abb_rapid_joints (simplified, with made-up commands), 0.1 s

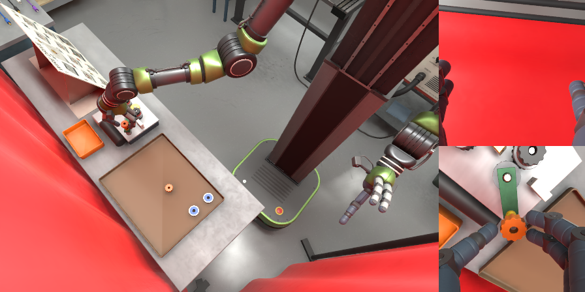R joints 33 19 71 -9 -55 -164, 538 -531 969, -5 5 -100, -69 72 7, 31, tips 0 -24 145, 12 24 146, -12 23 146. L joints -7 -55 140 -11 -32 13, 360 215 1215, 100 0 7, 7 0 -100, 126, tips 0 75 145, 12 -74 147, -12 -74 147. Torso joints 839. Base. Camera 721 22 1857, -36 -24 -90, -67 74 7
T_ROB_R: MoveAbsJ [32.8,18.8,70.6,-9.4,-54.5,-163.9], v10, fine, tool0;
T_ROB_R: g_MoveTo 30.6;
T_ROB_R: Set_thumb [0.0,-24.3,145.3];
T_ROB_R: Set_index [11.5,23.7,146.2];
T_ROB_R: Set_middle [-11.5,23.0,146.4];
T_ROB_L: MoveAbsJ [-6.7,-55.2,140.3,-10.5,-31.6,13.1], v10, fine, tool0;
T_ROB_L: g_MoveTo 126.1;
T_ROB_L: Set_thumb [0.0,75.2,145.4];
T_ROB_L: Set_index [11.5,-74.0,146.6];
T_ROB_L: Set_middle [-11.5,-74.0,146.6];
Set_torso [839.4];
Set_base [0.0,0.0,0.0];

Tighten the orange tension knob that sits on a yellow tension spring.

T_ROB_R: MoveAbsJ [32.8,18.8,70.6,-9.4,-54.5,-163.8], v10, fine, tool0;
T_ROB_R: g_MoveTo 21.2;
T_ROB_R: Set_thumb [0.0,-19.4,145.3];
T_ROB_R: Set_index [11.5,19.7,146.2];
T_ROB_R: Set_middle [-11.5,18.1,146.4];
T_ROB_L: Set_index [11.5,-74.1,146.5];
T_ROB_L: Set_middle [-11.5,-74.1,146.5];
